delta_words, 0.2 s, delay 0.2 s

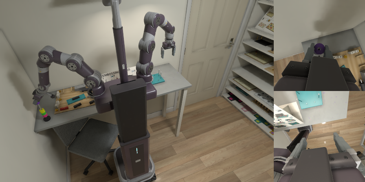R 232 707 1295, 0 100 0, 94 0 34, 94. L -845 873 951, -64 77 7, 11 0 99, 34. Base. Camera 1094, -3 65 76, 100 5 0

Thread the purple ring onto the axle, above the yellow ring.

R right 0 tipaway 0 L left 1 down 2 away 3 close 10 B500500500
